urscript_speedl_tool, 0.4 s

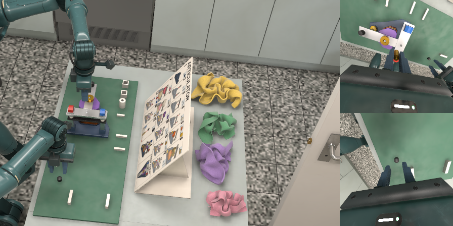R -219 1470 1022, 0 100 0, 100 0 -5, 32. L -154 1353 1252, 0 100 1, 5 1 -100, 15. Base. Camera 1543, 8 75 66, 99 -10 0

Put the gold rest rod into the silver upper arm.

speedl(in_tool([0.000, 0.000, 0.000, 0.00, 0.00, 0.00]), a=5) # right
rq_move(180) # right
speedl(in_tool([0.012, 0.034, 0.054, -0.01, 0.00, -0.13]), a=5) # left
rq_move(255) # left
set_base([0.000, 0.000, 0.000])
